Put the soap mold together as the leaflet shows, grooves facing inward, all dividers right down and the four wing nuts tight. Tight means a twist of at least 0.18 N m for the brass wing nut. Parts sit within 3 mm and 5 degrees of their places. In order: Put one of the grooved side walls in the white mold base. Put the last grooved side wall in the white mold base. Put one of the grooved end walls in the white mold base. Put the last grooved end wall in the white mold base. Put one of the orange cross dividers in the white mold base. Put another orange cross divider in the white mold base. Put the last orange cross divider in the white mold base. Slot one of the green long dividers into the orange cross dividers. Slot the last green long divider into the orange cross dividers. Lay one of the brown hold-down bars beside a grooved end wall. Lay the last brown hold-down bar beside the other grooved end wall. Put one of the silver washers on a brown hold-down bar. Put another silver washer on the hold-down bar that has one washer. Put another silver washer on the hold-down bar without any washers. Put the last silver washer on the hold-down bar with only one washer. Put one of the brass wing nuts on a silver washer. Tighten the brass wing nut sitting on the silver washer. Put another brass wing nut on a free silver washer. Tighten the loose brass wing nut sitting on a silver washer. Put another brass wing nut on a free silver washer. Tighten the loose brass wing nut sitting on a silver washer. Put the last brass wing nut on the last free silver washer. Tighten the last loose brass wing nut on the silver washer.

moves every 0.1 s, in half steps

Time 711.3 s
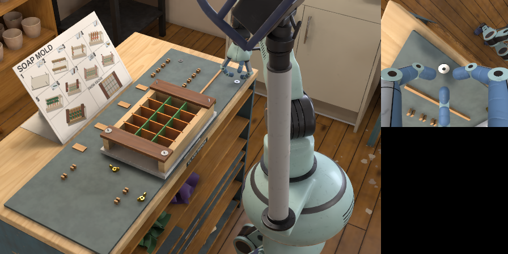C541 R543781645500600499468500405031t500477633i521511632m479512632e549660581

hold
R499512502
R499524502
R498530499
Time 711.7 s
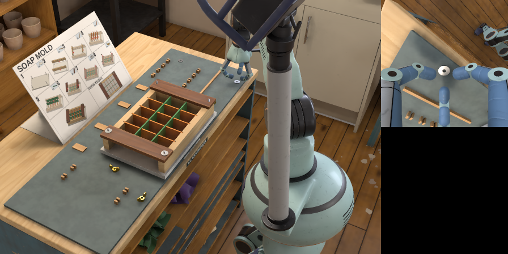C541 R542783645500600500468500405031t500477633i521511632m479512632e548662583

R498530499
R500524500
R500516500
R500508500
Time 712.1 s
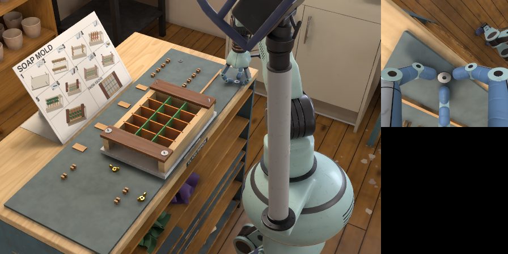C541 R542789645500600500468500405031t500477633i521511632m479512632e548664585

hold
hold
Rt500505500i496498500m504498500
hold
Ri496498500m504498500
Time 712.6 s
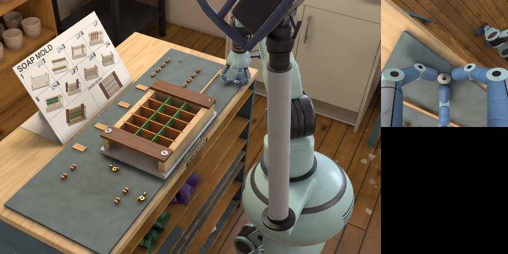C541 R542789645500600500468500405025t500481632i518510633m482510632e548665585

Rt500503500i496498500m504498500
Rt500503500i496498500m504498500
Rt500503500i496498500m504498500
Rt500503500i496498500m504498500
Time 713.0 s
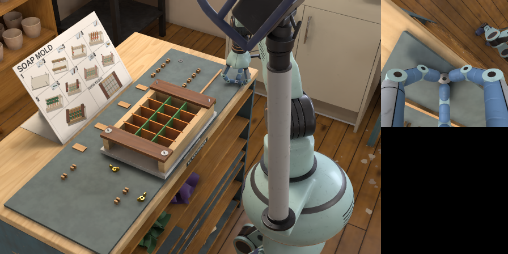C541 R542789645500600500468500405016t500484632i514508633m486508632e548665585

R500498500t500500499i499499499m501499499
R500496500t500502498i496498497m504498497
R500490500
R500482500i496498497
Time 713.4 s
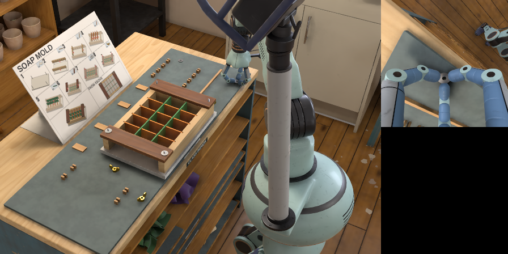C541 R542788645500600500468500405016t500484632i514508633m486508632e548664585

R500478500
R500476500
R500482500
R500490500
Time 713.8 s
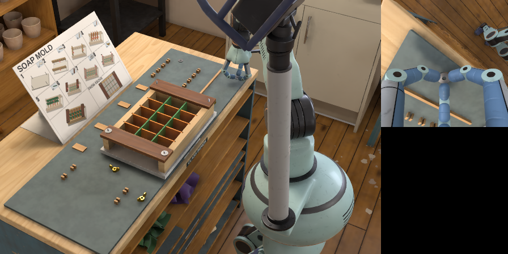C541 R542783645500600500468500405016t500484632i514508632m486508632e548661582

hold
hold
hold
R495492490
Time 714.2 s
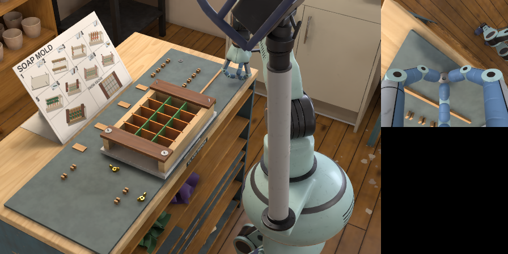C541 R542783645500600500468500405016t500484632i514508632m486508632e548661582

R486480474
R474464448
R464450428
R459442418
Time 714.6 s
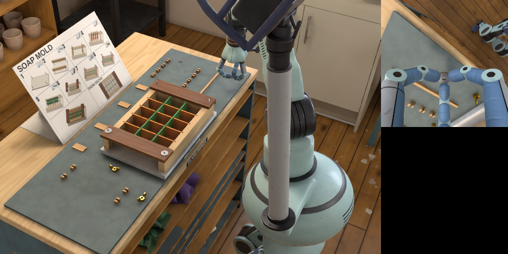C541 R536774632500600500468500405016t500484632i514508632m486508632e546653573

R457442413
R453444409
R452448407
R451452404
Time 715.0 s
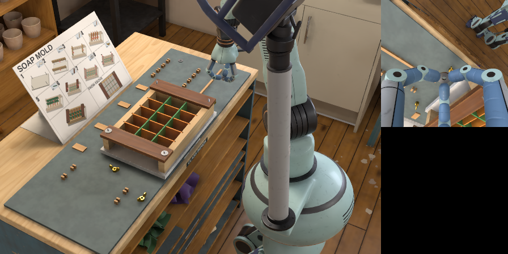C541 R526762612500600501468501405016t500484632i513508632m486508632e545642554

R451460404
R453474405
R457490413
R466514435
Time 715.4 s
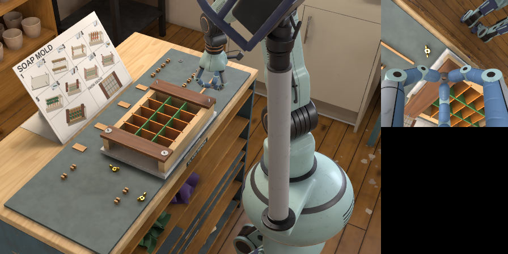C541 R516758593501600501468501405016t500484632i513508632m486508632e547637539

R479532459
R488534481
R496526492
R499516497
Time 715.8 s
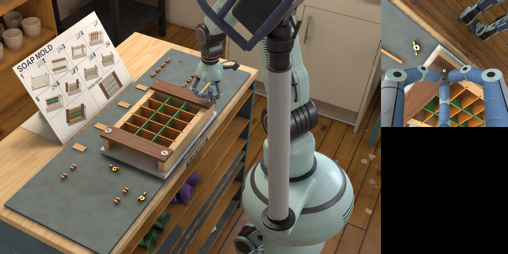C541 R514765589501600500468500405016t500484632i513508632m486508632e545638540

R500510500i497497498m504498497
hold
hold
hold
